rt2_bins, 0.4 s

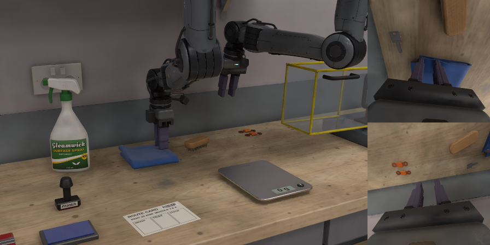R 441 -133 163, 17 6 -98, 4 100 6, 31. L 428 127 29, 0 0 -100, -99 13 0, 26. Base. Camera -785 766 510, 82 -49 -29, -51 -86 0

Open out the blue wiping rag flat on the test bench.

0 128 128 128 128 128 128 172 125 129 127 128 128 128 228 128 128 128
